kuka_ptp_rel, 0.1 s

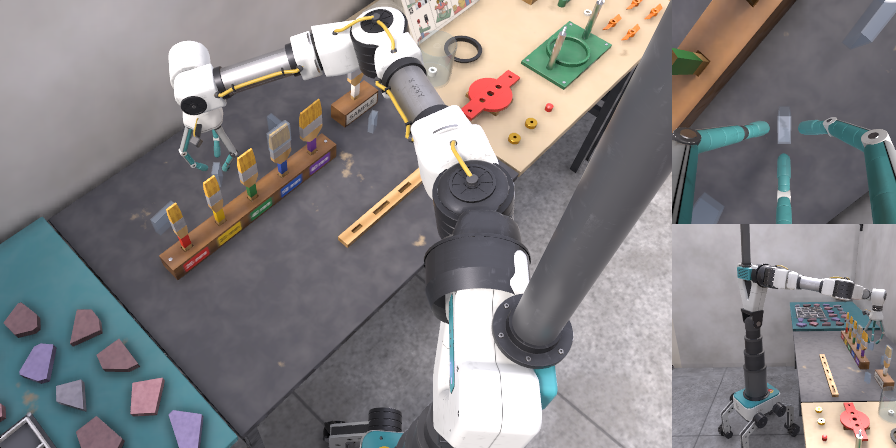R joints 79 73 -92 88 86 -76 42, 529 -570 63, 0 0 -100, 89 -45 0, 38, tips 0 -25 199, 22 13 199, -22 12 200. Torso joints 368. Base. Camera 185 285 1188, 4 -53 -84, -100 -8 0

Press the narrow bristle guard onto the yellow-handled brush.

PTP_REL {A1 -0.47, A2 -0.05, A3 -0.05, A4 -0.14, A5 -0.08, A6 0.71, A7 0.19}
GRIP(37.9)
